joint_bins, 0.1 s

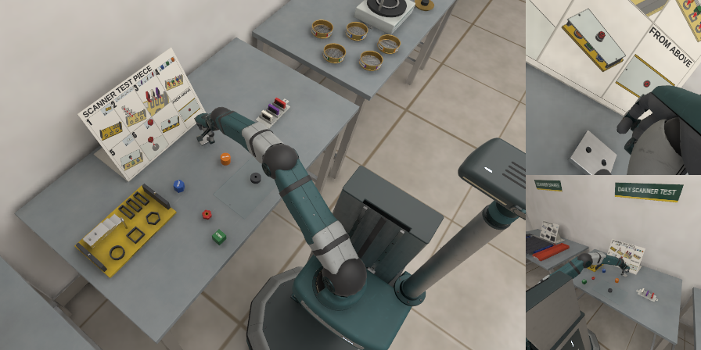R joints 109 61 59 23 0, -168 -718 30, 0 0 -100, -33 -95 -1, 30, tips 16 16 107, 16 79 108, 6 44 74. Torso joints 572. Base. Camera 505 9 1301, -45 -29 -85, -61 79 5

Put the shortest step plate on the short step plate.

128 129 128 128 128 80 128 128 128 128 128 128 128 128 128 128 128 128 128
